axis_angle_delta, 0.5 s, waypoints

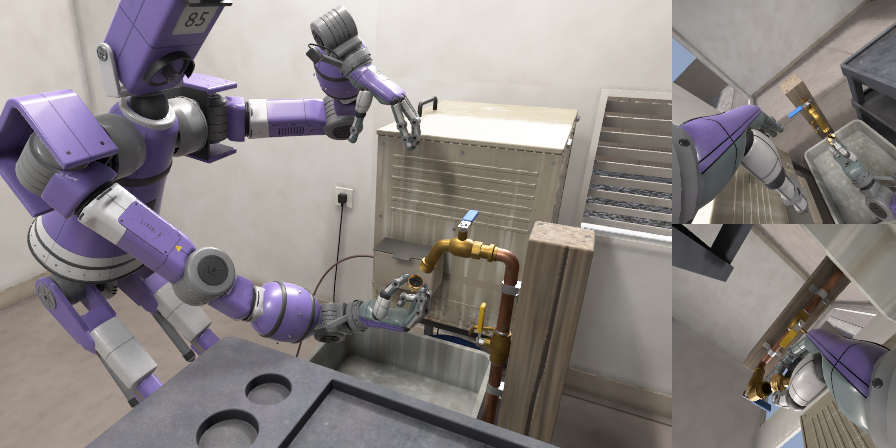R 620 53 845, 42 8 90, 90 3 -43, 22, tips 13 24 124, 24 63 125, 6 60 124, -10 43 56. L 508 132 1095, 1 4 -100, -100 0 -1, 96, tips 15 12 123, 21 -106 124, 4 -106 125, -13 -107 122. Camera 858 -732 1296, -42 82 -37, 89 46 1

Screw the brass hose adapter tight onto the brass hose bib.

right position: 0.3 0.0 0.2; rotation: 0.92 -0.07 -0.39 1.6; gripper: 0.8; thumb: 0.3 1.1 -0.2; index: -0.1 -0.5 -0.1; middle: 0.0 -0.3 -0.1; ring: 0.0 0.0 0.0
left position: 0.0 0.0 -0.2; rotation: -0.46 0.89 0.00 0.1
